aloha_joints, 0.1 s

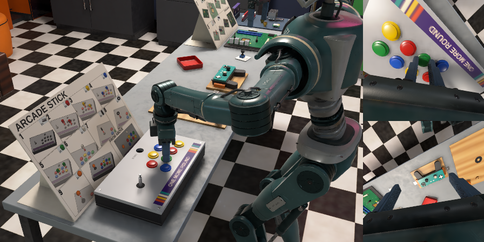R joints -23 134 45 118 131 -83 51, 353 -222 1147, 0 0 -100, 0 100 0, 110. L joints 69 104 -82 121 -92 77 -121, 285 466 922, 0 0 -100, -67 75 0, 23. Torso joints 403. Base. Camera -300 1214 1629, 49 -69 -53, -81 -58 1
[1.211, 1.808, -1.439, 2.103, -1.609, 1.341, -2.109, 0.21, -0.402, 2.334, 0.781, 2.052, 2.287, -1.444, 0.884, 1.00, 0.403, 0.000, 0.000, 0.000]

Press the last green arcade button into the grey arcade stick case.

[1.211, 1.808, -1.440, 2.103, -1.609, 1.341, -2.109, 0.34, -0.402, 2.334, 0.781, 2.052, 2.287, -1.444, 0.884, 1.00, 0.403, 0.000, 0.000, 0.000]
